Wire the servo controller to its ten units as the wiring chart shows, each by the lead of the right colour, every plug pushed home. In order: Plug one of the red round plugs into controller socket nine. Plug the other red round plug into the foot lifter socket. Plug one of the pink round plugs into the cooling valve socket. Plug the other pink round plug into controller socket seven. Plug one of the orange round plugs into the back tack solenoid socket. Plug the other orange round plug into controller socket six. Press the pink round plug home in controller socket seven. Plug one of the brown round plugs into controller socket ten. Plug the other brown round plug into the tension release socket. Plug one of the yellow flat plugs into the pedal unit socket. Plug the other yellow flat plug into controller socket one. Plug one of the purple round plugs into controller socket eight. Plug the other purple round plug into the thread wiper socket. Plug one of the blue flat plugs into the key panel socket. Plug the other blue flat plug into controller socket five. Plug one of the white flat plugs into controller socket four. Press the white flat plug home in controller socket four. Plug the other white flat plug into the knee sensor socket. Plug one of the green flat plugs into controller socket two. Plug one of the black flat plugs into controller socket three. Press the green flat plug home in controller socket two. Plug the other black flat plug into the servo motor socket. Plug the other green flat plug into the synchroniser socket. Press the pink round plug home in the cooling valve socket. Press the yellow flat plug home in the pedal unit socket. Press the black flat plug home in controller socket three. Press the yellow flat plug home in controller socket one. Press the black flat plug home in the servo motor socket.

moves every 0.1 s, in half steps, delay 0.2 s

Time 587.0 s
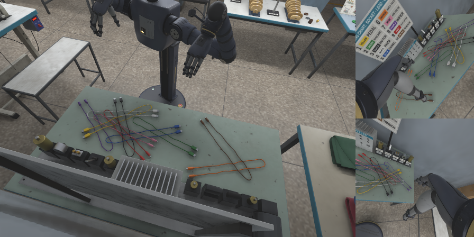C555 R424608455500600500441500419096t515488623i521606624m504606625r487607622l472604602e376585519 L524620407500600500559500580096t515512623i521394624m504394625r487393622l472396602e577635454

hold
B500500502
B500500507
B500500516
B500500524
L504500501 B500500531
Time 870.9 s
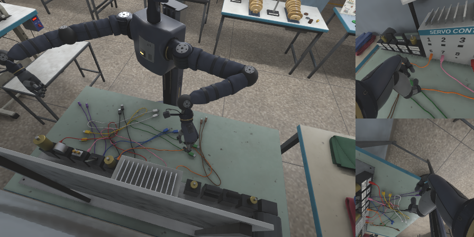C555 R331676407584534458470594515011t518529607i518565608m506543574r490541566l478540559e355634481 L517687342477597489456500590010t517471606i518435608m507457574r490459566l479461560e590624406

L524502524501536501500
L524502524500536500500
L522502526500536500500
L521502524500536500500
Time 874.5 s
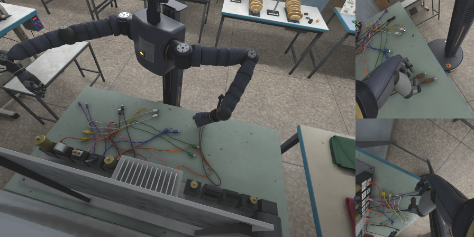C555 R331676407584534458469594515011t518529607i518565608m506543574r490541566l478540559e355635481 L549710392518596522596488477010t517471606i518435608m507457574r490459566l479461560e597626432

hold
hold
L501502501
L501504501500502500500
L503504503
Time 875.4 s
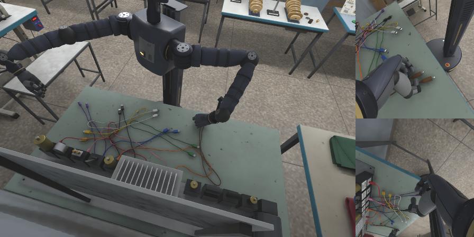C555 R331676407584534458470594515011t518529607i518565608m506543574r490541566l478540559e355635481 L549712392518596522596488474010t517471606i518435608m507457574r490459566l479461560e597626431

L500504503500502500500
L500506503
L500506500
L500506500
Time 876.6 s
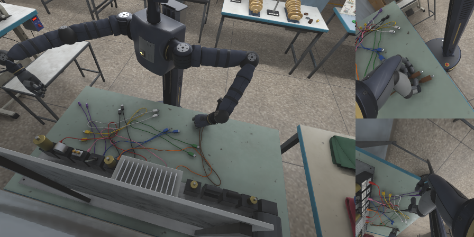C555 R331676407584534458470594515011t518529607i518565608m506543574r490541566l478540559e355635481 L549715393518596522596488473010t517471606i518435607m507457574r490459566l479461560e597626430

hold
hold
Lt500497501i500503501
Lt500495500i500505500
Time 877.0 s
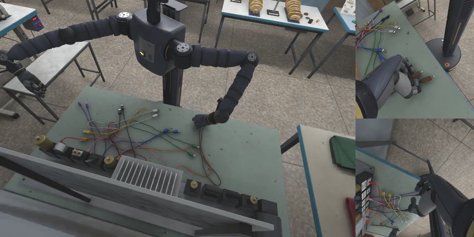C555 R331676407584534458470594515011t518529607i518565608m506543574r490541566l478540559e355635481 L549715393518596522596488473011t517471606i518435608m507457574r490459566l479461560e597626430

hold
Li501505500
Lt500498500i500505500
Lt500498500i500505500
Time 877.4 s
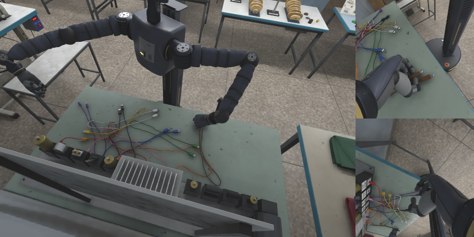C555 R331676407584534458470594515011t518529607i518565608m506543574r490541566l478540559e355635481 L549715393518596522596488473004t517467606i518440608m507457574r490459566l479461560e597626430

Lt500499499i500503498
Lt501491495i502510494m500500498r500500498l500500498
Lt502483491i503516490m500500497r500500497
Lt502482491i503516490m500500497l500500497
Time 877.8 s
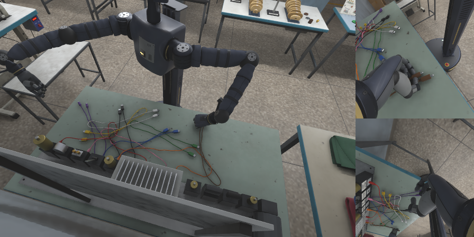C555 R331676407584534458470594515011t518529607i518565608m506543574r490541566l478540559e355635481 L549715393518596522596488473001t517466606i519444607m507457573r490459565l479461559e597626430

L500502500t502484491m500500497r500500497
Lt502484491m500500497r500500497l501499498
Lt502483490i503517489m500500497l501499498
Lt502481489i503519487m500500497r500499497l500499498
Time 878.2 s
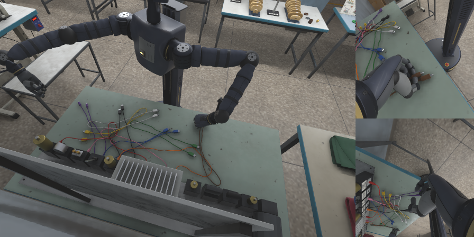C555 R331676407584534458470594515011t518529607i518565608m506543574r490541566l478540559e355635481 L549715393518596522596488473000t518465606i519444608m507457569r490460561l479460556e597626430

Lm500500497l500500498
Lm500500497r500499497l500500498
Ll500499498
L500500500m500499498r500499498
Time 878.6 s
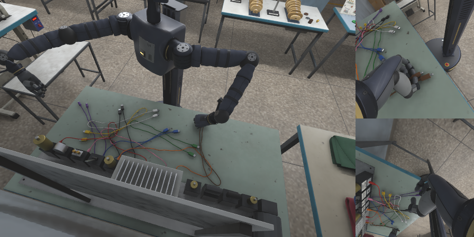C555 R331676407584534458470594515011t518529607i518565608m506543574r490541566l478540559e355635481 L549715393518596522596488473000t518465606i519444608m507457565r490459558l479460553e597626430

hold
L501502501t502482490i503517488m500499499r500499498l500499499
Lt501487493i502514492m500499499
Lt501490495i502510494r500499499l500499499
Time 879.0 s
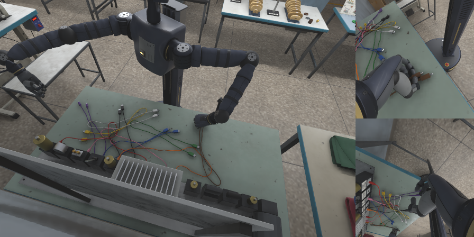C555 R331676407584534458470594515011t518529607i518565608m506543574r490541566l478540559e355635481 L549715393518596522596488473000t518465606i519444608m507455563r490458556l478458552e597626430

Lt501488494i501512493
Lt502486493i501514491
Lt502484491i499515490l500501500
Lt503482490i500517489
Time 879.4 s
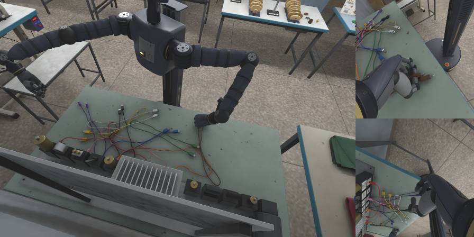C555 R331676407584534458470594515011t518529607i518565608m506543574r490541566l478540559e355635481 L549715393518596522596488473001t517465606i522445608m507455562r490457556l478457551e597626430

Lt503481489i504518487
hold
hold
L500498500
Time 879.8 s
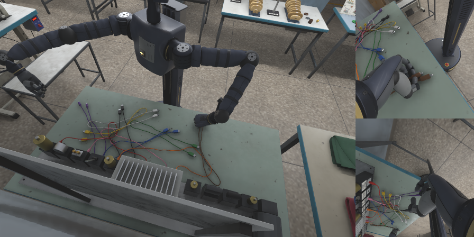C555 R331676407584534458470594515011t518529607i518565608m506543574r490541566l478540559e355635481 L549715393518596522596488473000t517465606i519445608m507455562r490457556l478458551e597626430

L497496500
L494494500499498501500
L493492499500496503500
L489494497501494504500
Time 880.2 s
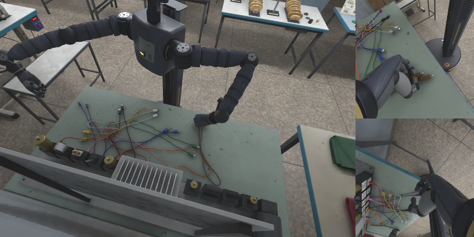C555 R331676407584534458470594515011t518529607i518565608m506543574r490541566l478540559e355635481 L548714393518596522596488474000t517465606i519445608m507455562r490457556l478458551e597626431

L486498497501492504500
L483500497500490506500
L482500496501490507500
L482500496501490507500
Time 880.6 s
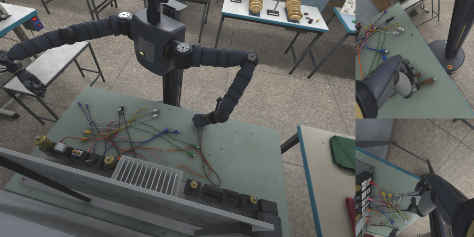C555 R331676407584534458470594515011t518529607i518565608m506543574r490541566l478540559e355635481 L545713393513596523597491479000t517465606i519445608m507455562r490457556l478458551e597627431

L482500496501490507500
L483500497501488507500
L483502497500490506500
L484500498500492506500
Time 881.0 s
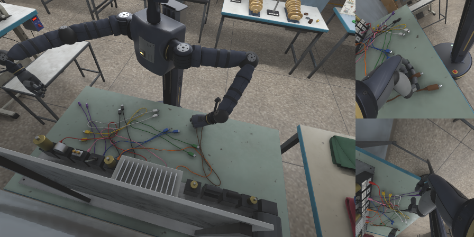C555 R331676407584534458470594515011t518529607i518565608m506543574r490541566l478540559e355635481 L541713392507597525599497487000t517465606i519445608m507455562r490457556l478458551e597628431

L487500499501492504500
L492500497500494503500
L494498497
L497498500
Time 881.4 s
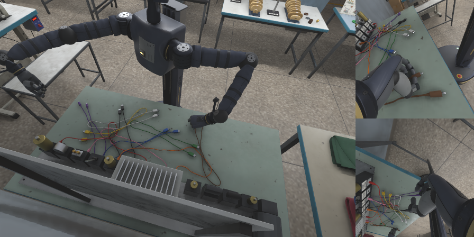C555 R331676407584534458470594515011t518529607i518565608m506543574r490541566l478540559e355635481 L538714391502597526600500492000t517465606i519445608m507455562r490457556l478458551e597629431

hold
hold
hold
L496490499501494501500
L492480497501490501500
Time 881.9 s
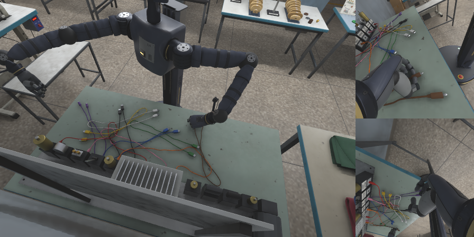C555 R331676407584534458470594515011t518529607i518565608m506543574r490541566l478540559e355635481 L538713391502597525600500492000t517465606i519445608m507455562r490457556l478458551e597629432

L487470496500486500500
L484462493500482500500
L479452490500476500500
L475448486500470500500
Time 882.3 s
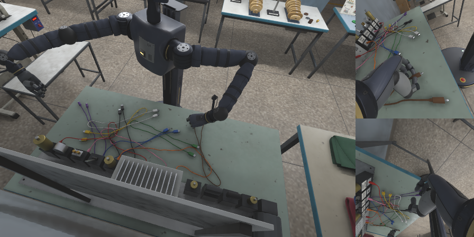C555 R331676407584534458470594515011t518529607i518565608m506543574r490541566l478540559e355635481 L535707390499597526600500503000t517465606i519445608m507455562r490457556l478458551e597627435

L472450483501468501500e500492523
L469456480501466501500
L468460479500466500500
L468462479500466500500
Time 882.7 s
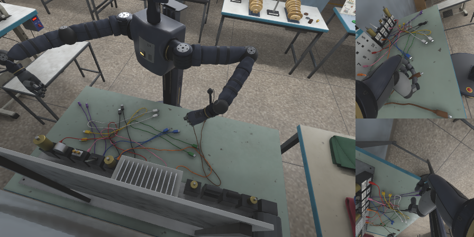C555 R331676407584534458470594515011t518529607i518565608m506543574r490541566l478540559e355635481 L529697386493596525597500526000t517465606i519445608m507455562r490457556l478458551e597625439

L468462479500468500500
L466462477500468500500
L463464474499466501500
L462470470499466501500
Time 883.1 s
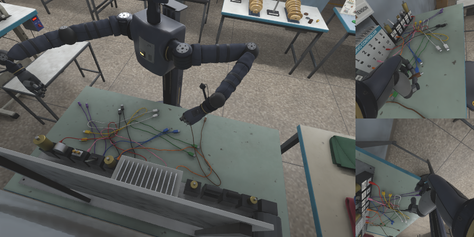C555 R331676407584534458469594515011t518529607i518565608m506543574r490541566l478540559e355635481 L522689382487596523588500548000t517465606i519445608m507455562r490457555l478458551e597620439

L458476469500468500500
L454482464500468500500e489464452
L449486463500468500500e486466443
L449486463500470500500e483470438
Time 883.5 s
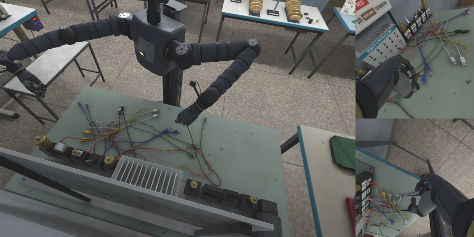C555 R331676407584534458469594515011t518529607i518565608m506543574r490541566l478540559e355635481 L513683374482597519573500568000t517465606i519444608m507455562r490457556l478458551e595612432

L448488464500470500500e482484433
L445490464499470501500
L444496466499470501500
L445502467500470500500
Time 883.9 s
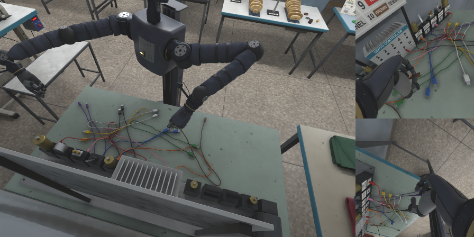C555 R331676407584534458469594515011t518529607i518565608m506543574r490541566l478540559e355635481 L501681366479597515557500582000t517465606i519444608m507455562r490457555l478458551e591609418

L445508470500468500500
L444510471499468501500
L441510474499470501500
L442512476499470501500
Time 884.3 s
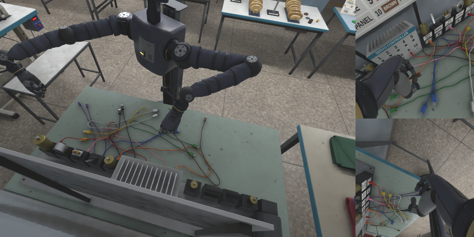C555 R331676407584534458469594515011t518529607i518565608m506543574r490541566l478540559e355635481 L489682360476597510538500593000t517465606i519444608m507455562r490457556l478458551e586619401

L442514478500470500500
L444516480500468500500
L444518486499468499500
L443522491499468499500
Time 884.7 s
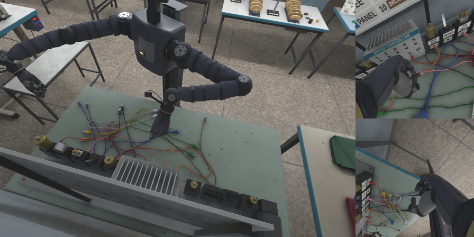C555 R331676407584534458469594515011t518529607i518565608m506543574r490541566l478540559e355635481 L477685354474596504516500599000t517465606i519444608m507455562r490457555l478458551e574632383

L445524493500466500500
L446526494500466500500
L446526494499466499500
L446524494499466499500e404544463
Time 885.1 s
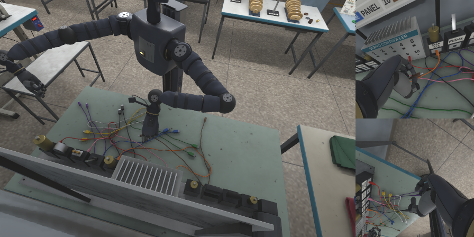C555 R331676407584534458469594515011t518529607i518565608m506543574r490541566l478540559e355635481 L465690352473596498492500600000t517465606i519444608m507455562r490457556l478458551e556645370

L452522494500466500500
L465520493500468500500
L479518493500468500500
L490514490500466500500
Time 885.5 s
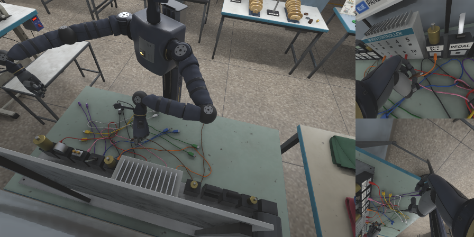C555 R330676407584534458470594515011t518529607i518565608m506543574r490541566l478540559e355635481 L455695350475596491467500594000t517465606i519444608m507455562r490457556l478458551e538653364

L494512489500466500500
L499512487500468500500
L501512487500468500500e469508497
L506512489500466500500e470484490
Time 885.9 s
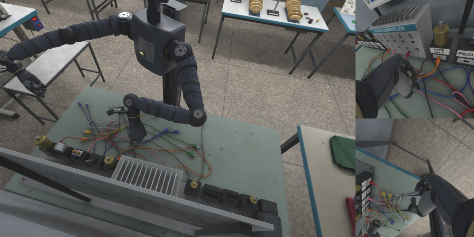C555 R331676407584534458469594515011t518529607i518565608m506543574r490541566l478540559e355635481 L454698348478596485445500584000t517465606i519444608m507455562r490457555l478458551e529658364

L506510489499466499500e470464484
L507508487499466499500e472458486
L509508486501466499500e475462489
L511508486501466499500e479468490
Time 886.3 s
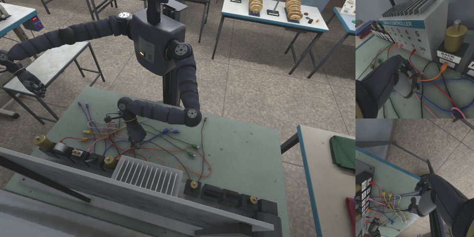C555 R331676407584534458469594515011t518529607i518565608m506543574r490541566l478540559e355635481 L455700345483596480426501567000t517465606i519444608m507455562r490457555l478458551e523652361

L511510486500468500500e479476493
L510510485500468500500e482482496
L513512482500466500500e483486497
L517512480500466500500e490492499
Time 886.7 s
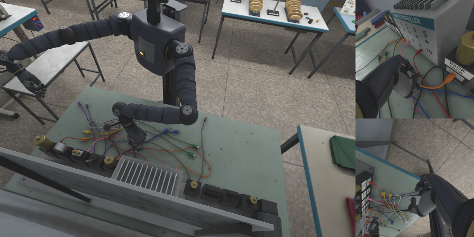C555 R331676407584534458470594515011t518529607i518565608m506543574r490541566l478540559e355635481 L457702342488596476412501547000t517465606i519444608m507455562r490457556l478458551e518647359

L519510479500472500500e497498500
L520510480500478500500
L516508485500484500500
L511506489500488500500
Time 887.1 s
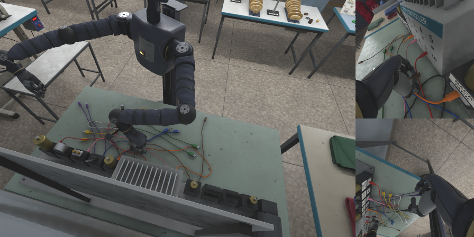C555 R331676407584534458470594515011t518529607i518565608m506543574r490541566l478540559e355634481 L462705337493596474404501527000t517465606i519444608m507455562r490457555l478458551e517646359

L504502493
hold
hold
hold
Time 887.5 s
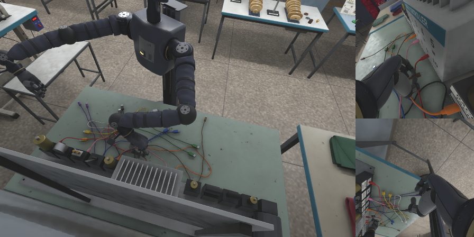C555 R331676407584534458470594515011t518529607i518565608m506543574r490541566l478540559e355634481 L463706335495596474402501522000t517465606i519444608m507455562r490457556l478458551e517647360

L500498497
L500498494
L499498490
L497498486
L496498484501500501500
L496500482
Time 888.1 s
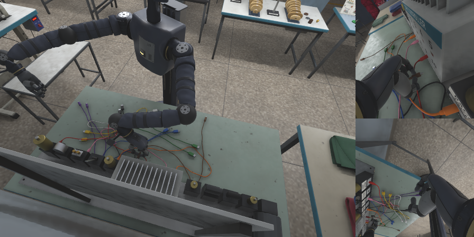C555 R331676407584534458470594515011t518529607i518565608m506543574r490541566l478540559e355634481 L463705334495596474402501522000t517465606i519444608m507455562r490457555l478458551e517647359

L497500483
L497498486
L499498490
L499498493
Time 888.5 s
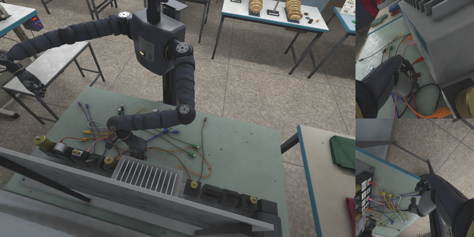C555 R331676407584534458470594515011t518529607i518565608m506543574r490541566l478540559e355634481 L462705330494597475402500522000t517465606i519444608m507455562r490457555l478458551e516646359

hold
hold
hold
L500500500500498500500
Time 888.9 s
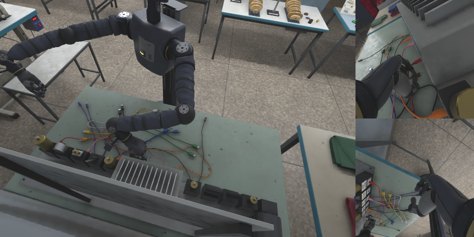C555 R331676407584534458470594515011t518529607i518565608m506543574r490541566l478540559e355634481 L462705329494597475402500522000t517465606i519444608m507455562r490457556l478458551e516646359

L500500497
L497500494
L497500494
L499500493499500501500
L499500493
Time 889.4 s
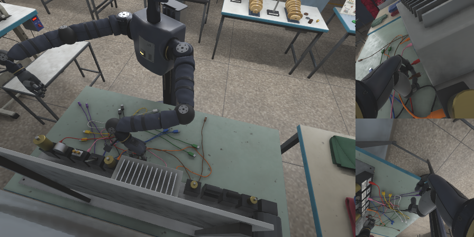C555 R331676407584534458470594515011t518529607i518565608m506543574r490541566l478540559e355634481 L461705328495597475402500521000t517465606i519444608m507455562r490457556l478458551e515646359

L500500494
L499500496
hold
hold
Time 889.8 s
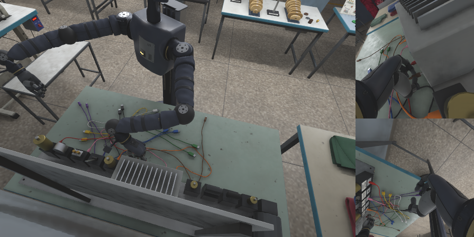C555 R331676407584534458470594515011t518529607i518565608m506543574r490541566l478540559e355634481 L461705326494596474402500521000t517465606i519444608m507455562r490457555l478458551e515646359

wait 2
L500500500499502499500
L499500499
L497498497
L499498496
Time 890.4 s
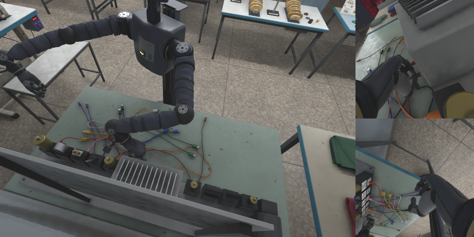C555 R331676407584534458470594515011t518529607i518565608m506543574r490541566l478540559e355634481 L461705326494596474402500522000t517465606i519444608m507455562r490457555l478458551e515646359

L500500497
L500500497
L499500496
L497500494
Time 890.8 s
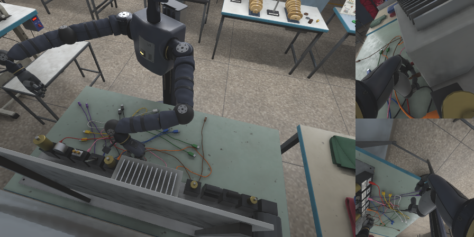C555 R331676407584534458470594515011t518529607i518565608m506543574r490541566l478540559e355634481 L461705326494596474402500522000t517465606i519444608m507455562r490457555l478458551e514646359

hold
L500500500
hold
hold
hold
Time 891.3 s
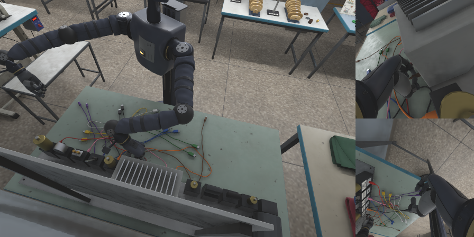C555 R331676407584534458470594515011t518529607i518565608m506543574r490541566l478540559e355634481 L460705325494596473402500522000t517465606i519444608m507455562r490457556l478458551e514646359

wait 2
L499500499
L499500493
L497498489
L496498487
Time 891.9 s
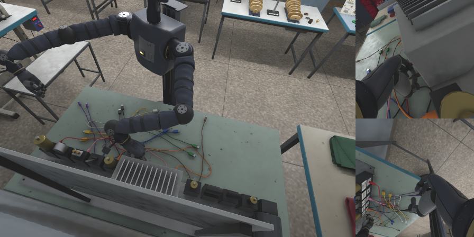C555 R331676407584534458469594515011t518529607i518565608m506543574r490541566l478540559e355634481 L460705325494596474402500522000t517465606i519444608m507455562r490457555l478458551e514646359

L496500487
hold
L497500489
L496500487
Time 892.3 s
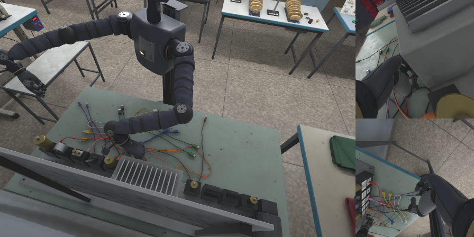C555 R331675407584534458469594515011t518529607i518565608m506543574r490541566l478540559e355634481 L460705324495596474402501522000t515464606i518444609m507455562r490457556l478458551e513646359

hold
hold
L496500490
L496500490
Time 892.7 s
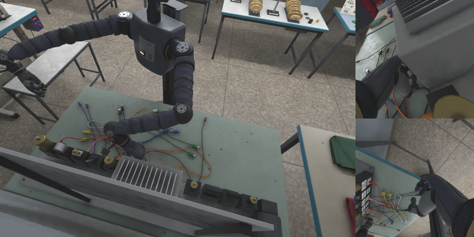C555 R331676407584534458469594515011t518529607i518565608m506543574r490541566l478540559e355634481 L460705323495596474402501522000t515464606i519444608m507455562r490457556l478458551e513646359

L496500490
L496500490
L494500489
hold
L496500487
hold
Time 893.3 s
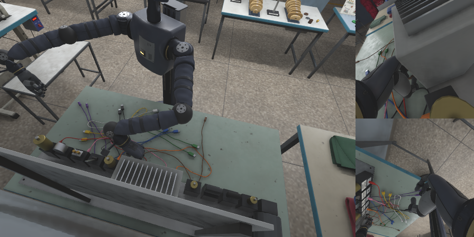C555 R331675407584534458469594515011t518529607i518565608m506543574r490541566l478540559e355634481 L460705323495596474402501522000t514464606i519444608m507455562r490457555l478458551e513646359

hold
L494500486
hold
Lt507482490i505519486
hold
Lt506482489
hold
L497500489
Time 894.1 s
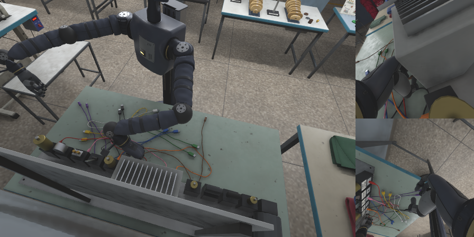C555 R331675407584534458469594515011t518529607i518565608m506543574r490541566l478540559e355634481 L460705323495596474402501522000t514464606i518444608m507455562r490457555l478458551e513646359

L497500494
L499500499
L500500503
L500500506
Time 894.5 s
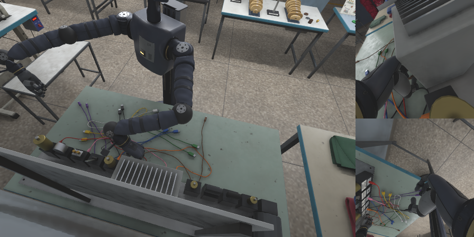C555 R331676407584534458469594515011t518529607i518565608m506543574r490541566l478540559e355634481 L460705323494596473402500522000t515464606i519444608m507455562r490457556l478458551e513646359

L500500508
L500500508
L501500507
hold
